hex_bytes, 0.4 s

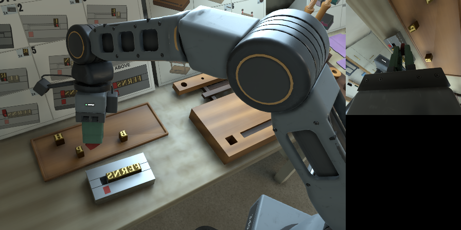R -87 527 363, 4 88 -47, -6 47 88, 10. Camera 1389, 12 76 63, 99 -15 0

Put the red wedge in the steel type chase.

7C87768468446D2B17EBB
